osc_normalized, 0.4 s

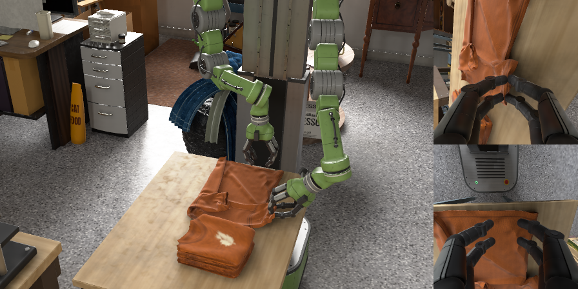R 298 67 57, 1 9 -100, -1 100 9, 39, tips 18 -28 146, 18 28 147, -18 28 147, -18 -28 147. L 530 175 37, 0 -66 -75, -26 73 -64, 0, tips 19 9 145, 18 -5 142, -18 -9 145, -18 6 144. Base. Camera 1818 423 1024, -82 -28 -50, -33 94 1

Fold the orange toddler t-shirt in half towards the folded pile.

[-0.006, 0.322, -0.037, -0.027, 0.003, -0.002, 0.35, 0.000, -0.006, 0.000, 0.000, 0.000, 0.000, 0.000, 0.000, 0.000, 0.000, -0.006, 0.000, 0.001, 0.003, 0.016, -0.193, 0.002, 0.000, 1.00, 0.000, 0.000, 0.000, 0.000, 0.000, 0.000, 0.000, 0.000, 0.000, 0.000, 0.000, 0.000, 0.000, 0.000, 0.000]
